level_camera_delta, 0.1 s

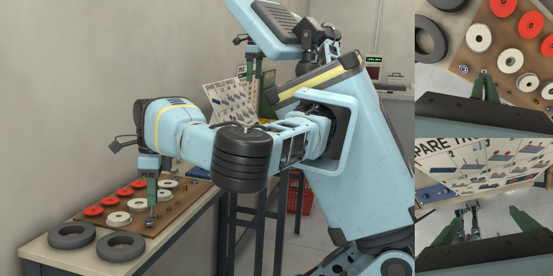R 182 136 1534, 0 100 0, 38 0 93, 110. L -122 374 883, -1 100 0, 3 0 100, 7. Base. Camera 421, 1 24 97, 100 -2 0

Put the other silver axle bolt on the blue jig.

R500500500 L500497501500500500493 B500500500
